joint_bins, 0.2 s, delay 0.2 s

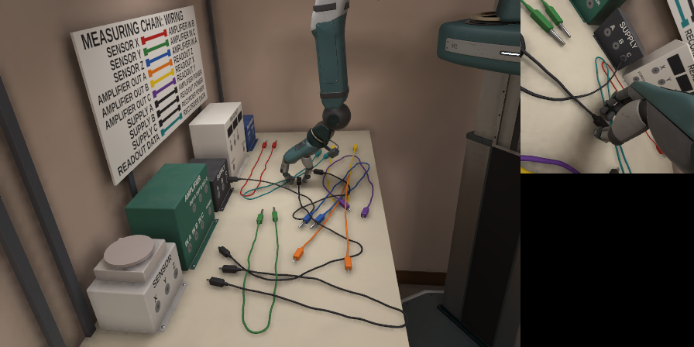R joints 46 79 105 -43 -19, 386 -335 16, -10 -18 -98, 86 -51 0, 23, tips 15 29 124, 24 68 125, 6 66 125. Torso joints 848. Base. Camera 843 630 567, -30 -85 -44, -92 37 -9

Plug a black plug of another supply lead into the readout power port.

128 128 128 128 128 29 128 130 128 128 125 128 128 126 128 128 128 128 128
